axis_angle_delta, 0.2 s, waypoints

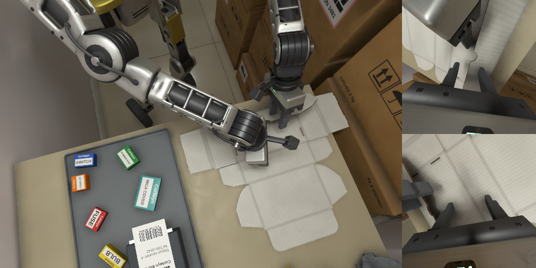R 628 -27 18, 30 31 -90, 72 -70 0, 71. L 592 56 49, 38 -15 -91, -83 38 -41, 44. Base. Camera 607 -250 642, -20 19 -96, 67 74 1

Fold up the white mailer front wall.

right position: -0.2 -0.1 -1.1; rotation: -0.51 0.80 0.31 0.9; gripper: 7.2
left position: -1.7 1.0 1.0; rotation: 0.81 0.56 0.20 7.6; gripper: 4.4
base: 0.0 0.0 0.0
